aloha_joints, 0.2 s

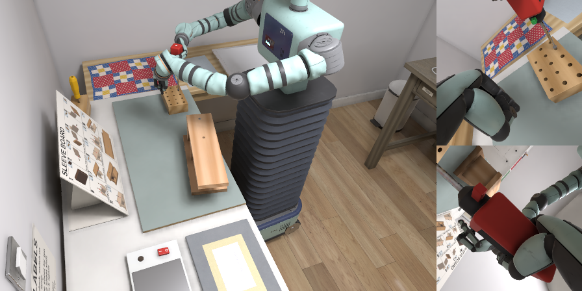R joints -7 57 -3 115 -50 45 -3, 413 -261 1105, 92 38 -5, -38 92 6, 6, tips 16 33 100, 18 54 102, 4 49 101. L joints 74 3 -57 52 95 -75 -3, 494 -149 1021, -1 10 -99, -19 98 10, 0, tips 18 -37 68, 14 -40 105, 5 -37 62. Torso joints 370. Base. Camera 809 977 1867, -33 -63 -70, -90 42 5
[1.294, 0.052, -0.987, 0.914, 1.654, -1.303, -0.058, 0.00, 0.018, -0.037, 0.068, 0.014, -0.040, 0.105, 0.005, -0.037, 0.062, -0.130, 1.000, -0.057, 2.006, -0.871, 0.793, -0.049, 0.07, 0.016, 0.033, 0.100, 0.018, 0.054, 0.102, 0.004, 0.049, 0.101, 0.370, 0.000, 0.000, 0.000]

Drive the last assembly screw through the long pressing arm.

[1.294, 0.053, -0.987, 0.915, 1.653, -1.303, -0.057, 0.00, 0.018, -0.037, 0.068, 0.014, -0.040, 0.105, 0.005, -0.037, 0.062, -0.128, 0.999, -0.063, 2.004, -0.873, 0.791, -0.048, 0.00, 0.019, 0.060, 0.083, 0.017, 0.036, 0.096, 0.004, 0.048, 0.101, 0.370, 0.000, 0.000, 0.000]
